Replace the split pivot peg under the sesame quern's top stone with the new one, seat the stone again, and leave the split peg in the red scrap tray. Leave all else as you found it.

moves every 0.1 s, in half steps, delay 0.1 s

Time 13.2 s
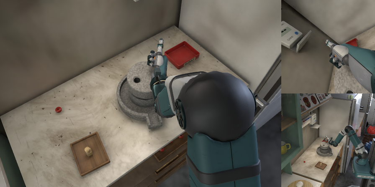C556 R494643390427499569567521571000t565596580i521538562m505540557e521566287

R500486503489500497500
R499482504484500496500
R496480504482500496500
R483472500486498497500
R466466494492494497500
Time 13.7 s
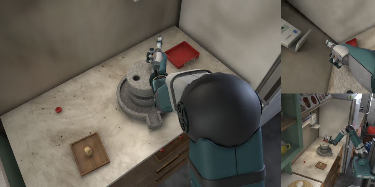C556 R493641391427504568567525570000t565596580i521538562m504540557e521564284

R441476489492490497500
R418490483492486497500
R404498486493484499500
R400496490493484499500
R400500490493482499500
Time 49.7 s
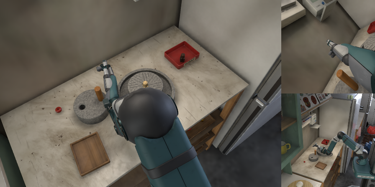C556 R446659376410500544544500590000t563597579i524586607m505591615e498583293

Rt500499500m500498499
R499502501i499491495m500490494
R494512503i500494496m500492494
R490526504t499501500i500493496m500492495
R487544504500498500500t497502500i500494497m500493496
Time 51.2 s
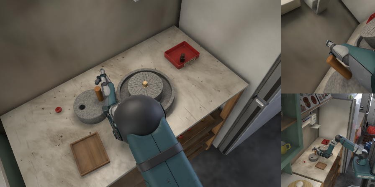C556 R442672377409500542542500591000t564596580i522564594m505566600e494595298

R480500480500496500500i500493490m500493489
R479500479500496500500i500495490m500494489
R482500482500496500500i500494490m500494488
R484502487i500494489m500493488
R492502497500498500500i500494489m500493488
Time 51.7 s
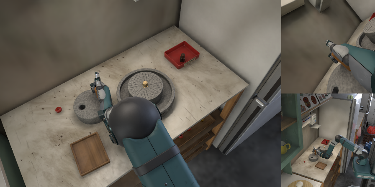C556 R437672372408500538538500592000t565595579i522554579m505554582e492594296

R497502500i501500500m500497495
Ri500500499
Ri500500499m500500499
Rm500500498
Ri500499496m500500496
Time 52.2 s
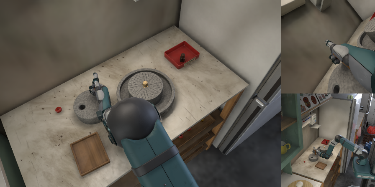C556 R437672372408500538538500592000t565595580i523550574m505550574e492594296

R500504503m500500496
R499504504i500500496m500500496
R500504506i500499495m500500495
R497502506m500500495
R496502504m500500495
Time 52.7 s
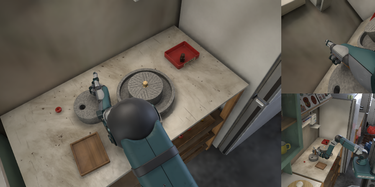C556 R437672373408500538538499592000t566595580i522548571m505548571e492594296

Ri500500495m500500495
R493502501m500500495
Ri500500495m500500495
R492502500i500500495m500500495
R490502501m500500495
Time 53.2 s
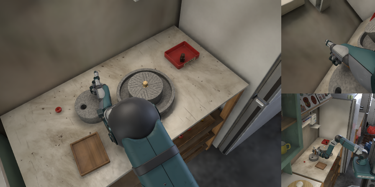C556 R437672374408500539539500592000t566595580i522547569m505546569e492594296

Ri500500495m500500495
Rm500500495
hold
R490502496499498501500i501500495m500501495
R490498496496498504500m500501495
R490492496493498507500
R490488496492498508500m500501495
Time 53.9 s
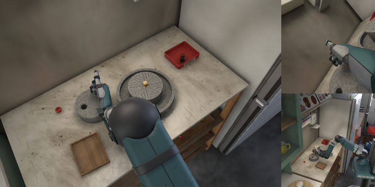C556 R437672375408499539539501592000t566594580i523545567m505545567e492594297

R490482496492498508500i500500495m500501495
R490478496492498508500m500501495
R493474496490498507500m500501495
R497474497492500506500i500501495
R500468500494500503500m500501495
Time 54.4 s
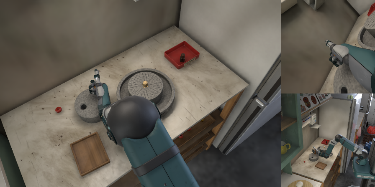C556 R436669374408493539538512592000t565595580i522542566m505544563e492592295

R500472500i501502494
R500476497
R500484497i501502494m501501495
R501488499496500496500
R501492499494500494500i501503494
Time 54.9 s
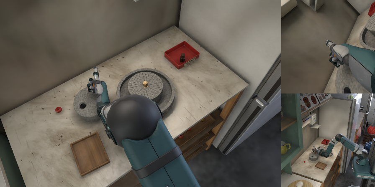C556 R436665374408491538537514592000t565595580i521540564m504543561e493589294

Ri501503494m501501495
hold
R501492499493500496500i501503494
Rm500502495
R501498499500500500500i501503498m500501499
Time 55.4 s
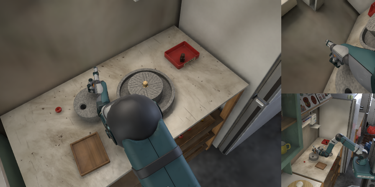C556 R436665374408493539537515592000t565595580i521539563m505542560e493588294

R501502499i501507515m500504519
R501504499i501522532m501521539
R503502497i501526530m500529540
R501514499496500493500i501521519m500531528
R510520507500502492500i500511508m500517511
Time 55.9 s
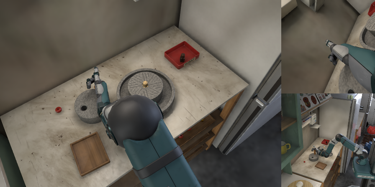C556 R436665374408491538537514592000t565595580i522555591m505557596e492589294

R518522513506504489500i500508504m500506502
R523524514511504486500m500500499
R523524514511504486500m500499499
R520518511510504487500
R516512507506502492500
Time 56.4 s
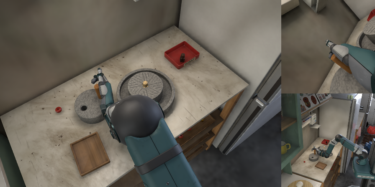C556 R440670377409498541541504591000t564595580i522570599m505573605e494593297

R508504503503502497500
hold
R500500500
hold
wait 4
R492500494500498500500i500490491m500489490
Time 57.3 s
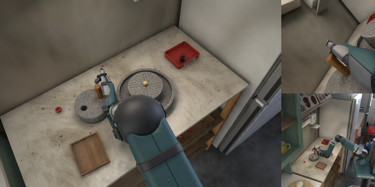C556 R442672378409500542542500591000t564595580i522570599m505573605e494595298

R482502490500496500500
R475502486500496500500i500491491m500490490
R475500486500496500500i500493490m500492489
R480500489500496500500i500494490m500493489
R486502491i500494490m500493488
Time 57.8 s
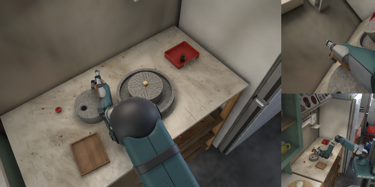C556 R437672375408500539539500592000t565595580i522557585m505558590e492595297

Ri500494489m500493488
Ri500494489m500494488
Ri501500500m500498497
Ri500500499m500500499
Ri500500499m500500499
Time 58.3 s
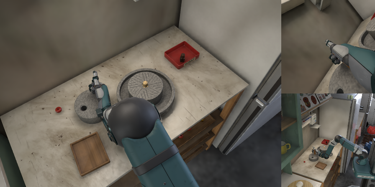C556 R436672374408500538538500592000t565595580i523551575m505550575e491595296

Ri500499497
R503504503i500499497m500500496
R503504506i500499496m500500496
R504504507m500500496
R506504508i500499496m500500495
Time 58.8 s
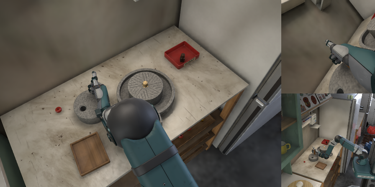C556 R435672374407500538538500593000t565595580i523551572m505550572e491595296

R506504508i500499496m500500495
R504504510i500500496m500500495
R503504508i500500495m500500495
R500506506i500500496m500500495
R499506504i500500496m500500495
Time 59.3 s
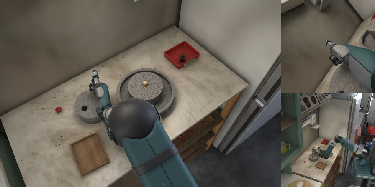C556 R436672376408500539539500592000t566594580i522548570m505547569e492595297

Ri500500496m500500495
R494506500i500500495m500501495
R492506497m500501495
Ri500500495m500501495
R490506493m500501495
R490504493494498503500m500501495
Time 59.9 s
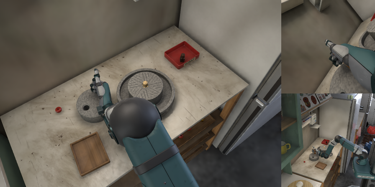C556 R437672377408500540540500592000t567594580i522547568m505545566e492596297

R490500496490498504500m500501495
R490498496490498504500m500501495
R490494496489498506500i501500495
R490492496487498504500m500501495
R490490496487498504500
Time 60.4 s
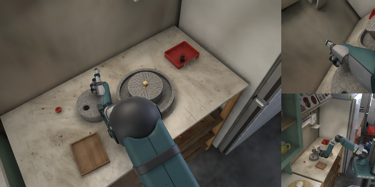C556 R437672377408500540539507592000t567594580i522546568m505544563e493594296

R492486494486498503500i500501495
R493484496486500503500i500501495m501501495
R494480497489500503500
R497478497490500501500i501501495
R501476499490500499500i501502494
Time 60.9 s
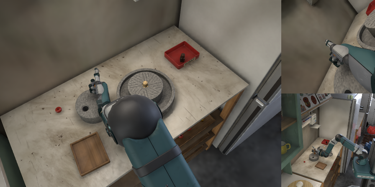C556 R435671377408499539538518591000t566595580i522543566m505543561e493590295

R503474500492500497500
R501476501i501503494m500501496
R500474500493500496500i501503494
R501478499492500494500
Ri501503494m501502496
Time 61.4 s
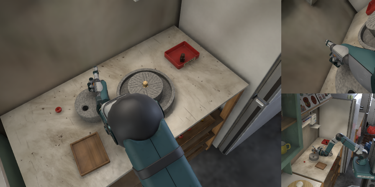C556 R435667377408499539538522590000t566595580i521540564m504543561e493586293

R501492499493500493500
Rm501502496
Ri502503494
R503492497494500494500
hold
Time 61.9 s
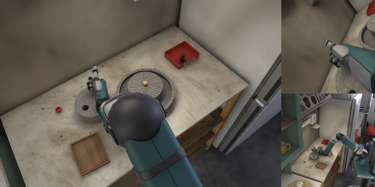C556 R435666377408500539538522590000t566595580i521539563m504542560e494585292

Rm501502496
hold
hold
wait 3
R504490499
hold
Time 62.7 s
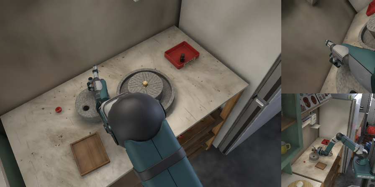C556 R435666376408500539538522590000t566595580i521539562m504542560e494585292

R503490497
R503492497492500494500
R501492499m501502496
R501490499494500494500
R501482499
